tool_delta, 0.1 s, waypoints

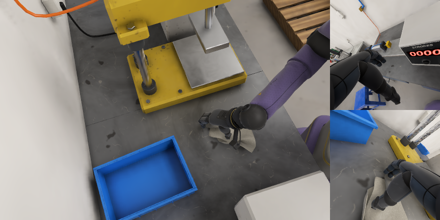R 82 852 352, 3 100 -2, -81 4 59, 75, tips 17 -4 105, 26 86 106, 7 86 106. L 463 618 55, 0 100 0, 48 0 88, 83, tips 17 11 104, 26 -92 107, 7 -92 107. Camera 868, -10 89 45, 99 11 0

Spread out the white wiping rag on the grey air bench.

R500497500501500500508t500494499i500500501m500515497 L500500500500500500500
